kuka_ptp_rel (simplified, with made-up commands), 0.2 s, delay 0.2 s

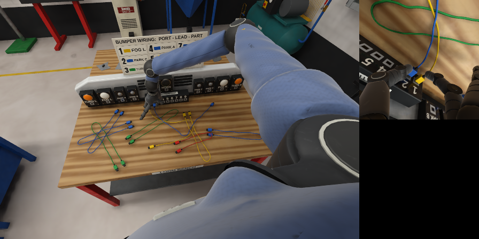R joints 81 38 -111 88 -55 -18 32, 856 -268 913, 24 -3 -97, -26 96 -9, 81, tips 0 -28 177, 15 126 155, -15 26 179. Torso joints 941. Base. Head -30 53. Camera 123 -45 1749, 52 -30 -80, -51 -86 0

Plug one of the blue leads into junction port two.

PTP_REL {A1 0.21, A2 0.49, A3 -0.49, A4 -0.34, A5 1.97, A6 1.59, A7 -6.21}
GRIP(81.5)
